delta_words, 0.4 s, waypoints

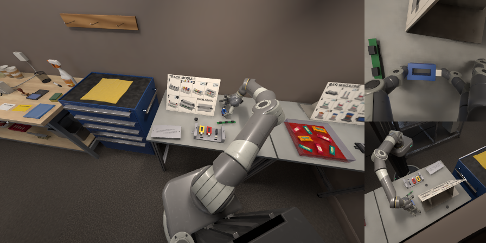R 369 758 737, -34 94 3, 9 0 100, 68, tips 0 -48 175, 30 111 168, 0 43 178, -30 111 168. Base. Camera 788, 0 78 63, 100 0 0

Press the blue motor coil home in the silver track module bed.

R right 12 up 33 near 13 ccw 14 close 15t500524495i500498502m500465490r500498502 B500500500
